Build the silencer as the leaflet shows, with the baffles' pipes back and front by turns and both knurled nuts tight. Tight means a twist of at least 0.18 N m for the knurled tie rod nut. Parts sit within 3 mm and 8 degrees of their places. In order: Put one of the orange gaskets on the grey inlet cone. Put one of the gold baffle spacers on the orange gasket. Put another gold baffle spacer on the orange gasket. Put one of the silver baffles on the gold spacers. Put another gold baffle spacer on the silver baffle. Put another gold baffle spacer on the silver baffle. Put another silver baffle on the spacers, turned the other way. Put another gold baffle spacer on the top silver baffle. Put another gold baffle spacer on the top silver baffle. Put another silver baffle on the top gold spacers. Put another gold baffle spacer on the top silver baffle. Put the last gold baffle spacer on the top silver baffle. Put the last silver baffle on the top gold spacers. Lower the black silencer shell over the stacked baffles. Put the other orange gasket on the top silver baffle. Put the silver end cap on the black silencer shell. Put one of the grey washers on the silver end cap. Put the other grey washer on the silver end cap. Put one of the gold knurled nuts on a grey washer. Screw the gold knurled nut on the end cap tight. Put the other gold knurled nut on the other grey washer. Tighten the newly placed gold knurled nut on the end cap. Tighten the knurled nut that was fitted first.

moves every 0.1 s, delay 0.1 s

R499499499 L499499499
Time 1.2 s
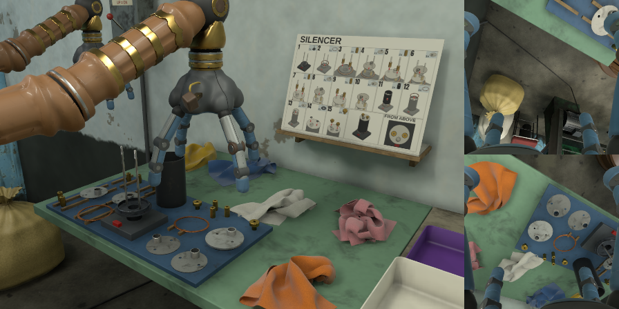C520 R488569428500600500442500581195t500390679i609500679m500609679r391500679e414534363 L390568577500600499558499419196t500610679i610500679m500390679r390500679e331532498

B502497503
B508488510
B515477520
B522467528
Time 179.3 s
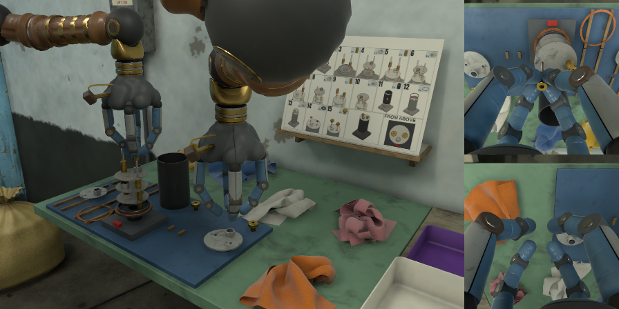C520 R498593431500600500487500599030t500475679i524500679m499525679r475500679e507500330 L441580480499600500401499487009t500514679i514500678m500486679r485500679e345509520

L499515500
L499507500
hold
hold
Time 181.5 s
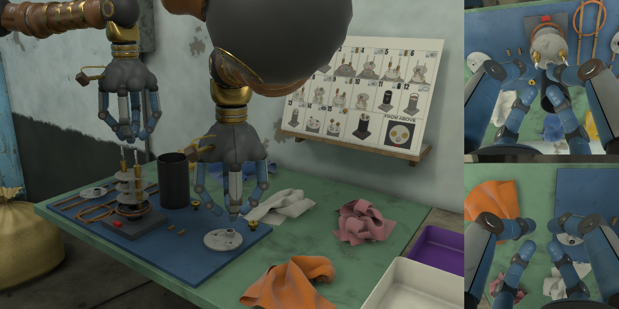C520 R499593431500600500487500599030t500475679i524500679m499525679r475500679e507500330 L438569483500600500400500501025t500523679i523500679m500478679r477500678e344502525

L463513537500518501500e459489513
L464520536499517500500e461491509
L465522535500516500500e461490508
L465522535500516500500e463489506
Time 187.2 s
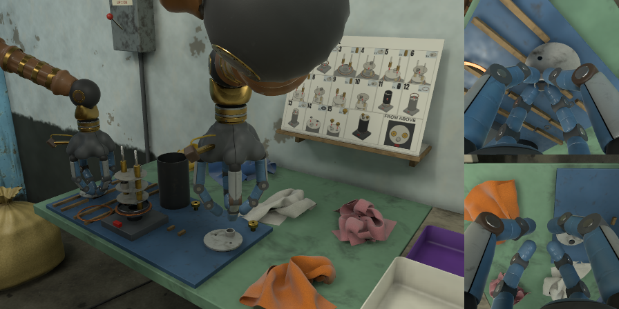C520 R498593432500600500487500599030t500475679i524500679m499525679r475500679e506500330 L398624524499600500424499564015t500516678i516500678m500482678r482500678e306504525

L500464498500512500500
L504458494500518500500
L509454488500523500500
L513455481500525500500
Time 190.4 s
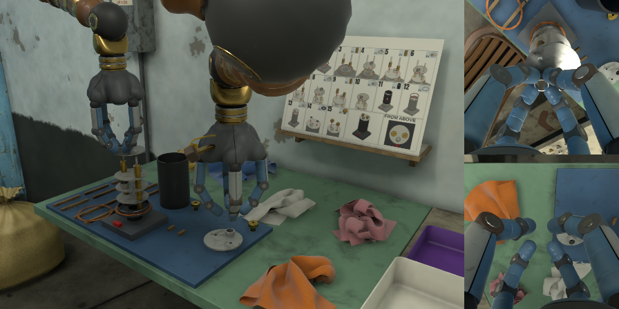C520 R499593431500600500487500599030t500475679i524500679m499525679r475500679e506500330 L432576481500600500559500581014t500516678i516500678m500482678r482500678e352470538

L498499500m497529482
hold
hold
hold
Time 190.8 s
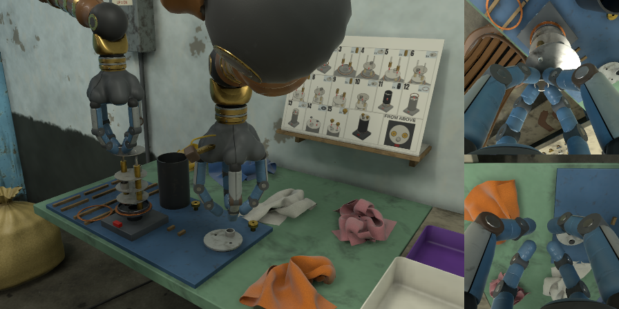C520 R499593431500600500487500599030t500475679i524500679m499525679r475500679e506500330 L432576481500600500559499581014t500516678i516500678m500482678r482500678e352470538

L498499500
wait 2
L498508500
L498516500500501500500
L498516500
L498511500500501500500
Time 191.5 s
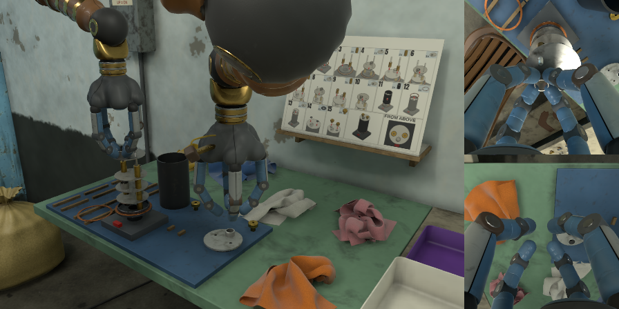C520 R499593431500600500487500599030t500475679i524500679m499525679r475500679e506500330 L432580481500600500559500581014t500516678i516500678m500482679r482500678e352472537

L497511499t499484490m497531479r528501482
L498506500
L498502500
hold
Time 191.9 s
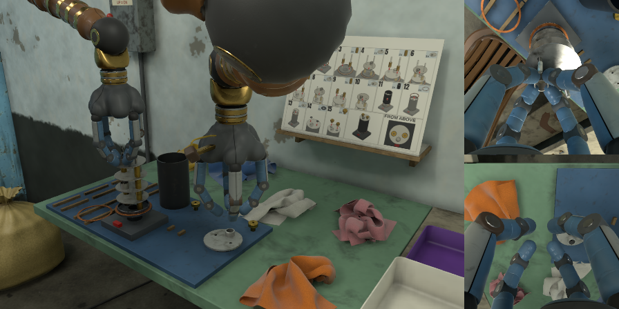C520 R499593432500600500487500599030t500475679i524500679m499525679r475500679e506500330 L432584481500600500560500580014t500515678i516499678m499481679r482500678e352475536

hold
hold
Rt500497500i504500500m501503500r497500500 Lt500486492i482499489m498523486r521499487
Rt500491500i509500500m501509500r491500500 Lt500495498i493500497m499508496r508500496
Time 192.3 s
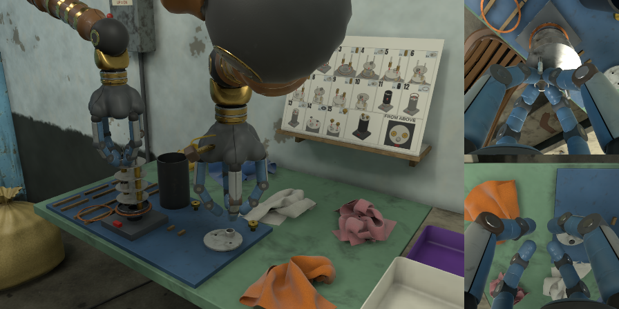C520 R499593431500600500487500599030t500475679i524500679m499525679r475500679e506500330 L431584481500600500560500580014t500516678i516500678m499482679r482500678e352475536

Rt500486500i514500500m500514500r486500500 Lt500501500i501500500m500499500r499500500
Rt500483500i517500500m500517500r483500500 Li501500500m500499500r499500500
Rt500483500i519500500m500518500r481500500 Lt500501499i502500499m500498499r499500499
Rt500483500i519500500m500519500r481500500 Lt500502499i502500499m500498499r499500499
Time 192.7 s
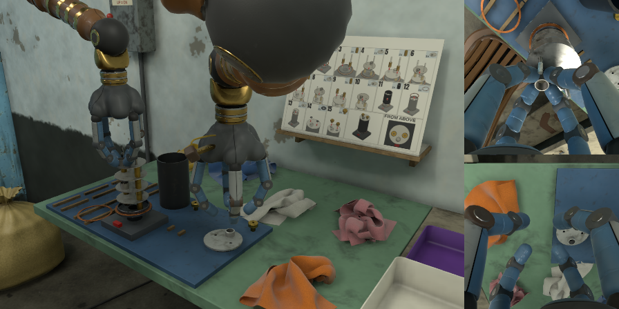C520 R499593431500600500487500599056t500462679i537500678m500537678r463500678e506500330 L431584481500600500560500580019t500518679i518500678m499480679r479500679e352475536

Rt500482500i519500500m500519500r481500500 Lt500506500i505500500m500495500r496500500
Rt500484500i517500500m500518500r483500500 Lt500506500i506500501r495500500
Rt500489500 Lm501497500
Lr499500500
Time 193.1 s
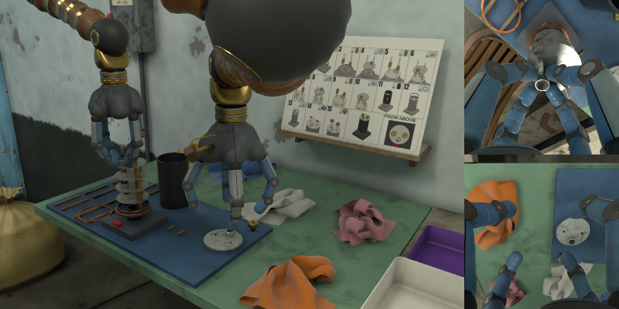C520 R499593432500600500487500599101t500439679i559500679m500560679r441500679e506500330 L431584481500600500560500580028t500523678i522500678m499476679r476500678e352475536

hold
hold
L499497500
L500485500
L499472501500498499500
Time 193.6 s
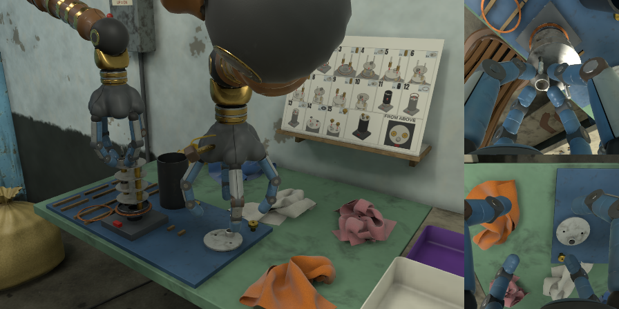C520 R499593431500600500487500599112t500434679i565500678m500566678r435500678e506500330 L431584481500600500560500580030t500525678i524500679m500475678r475500678e352475536

L493467505500487500500e490484508
R498497501 L486471510500474500500
R494487508 L474486520500467500500
R488479519 L464503527499465500500
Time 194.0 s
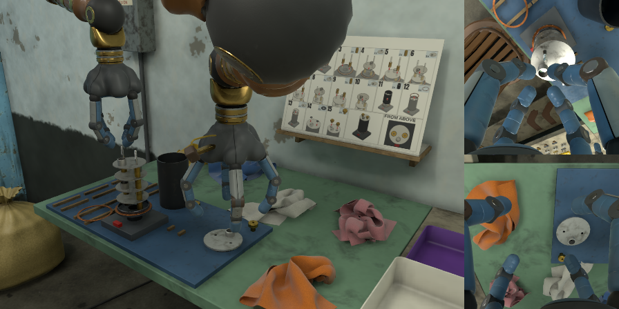C520 R499593432500600500487500599112t500434679i565500678m500566678r435500678e507500330 L429571483501600501543499590030t500525678i524500679m500475678r475500678e347469539

R482482533e509501536 L459511531499464501500
R478490544e508505549 L459512532500464501500
R475495549 L460512532500465501500
R474497550 L461513531500465500500
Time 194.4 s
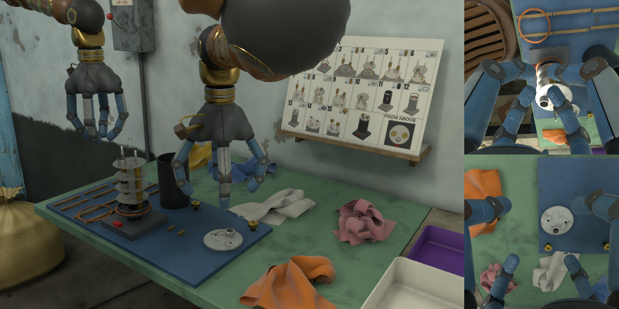C520 R492586445500600500487500599112t500434679i565500678m500566678r435500678e510500343 L413574495500600500490500599030t500525678i524500679m500475678r475500678e323475541

R474498549 L462513530501465500500e450512491
R475498548 L462512529501465501500e454511489
R475497547 L462512529500465501500e454513486
R476496547 L461512530500464500500e454513483
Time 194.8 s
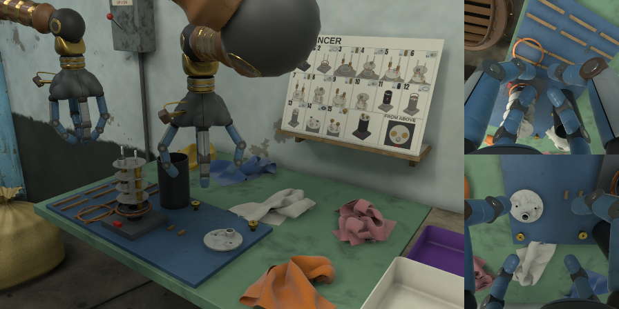C520 R482585464500600499487501599112t500434679i565500678m500566678r435500678e508504367 L399579508500600500446500584030t500525678i524500679m500475678r475500678e300481537

R477496548 L462511532501465500500e456512481
R477497549 L462510531501465501500
R477497548e485495553 L463510530500464501500
R476496548e483493552 L466511528500465500500
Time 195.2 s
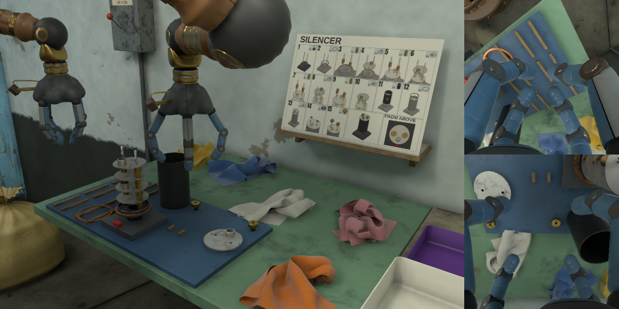C520 R471584488500600499487501599112t500434679i565500678m500566678r435500678e503504390 L380585523500600500407500538030t500525678i524500679m500475678r475500678e279486528

R476495548e480492551 L476516519501469500500
R477496546e478492548 L487520510501475500500
R484503535e480495537 L496514503501486501500
R490509522
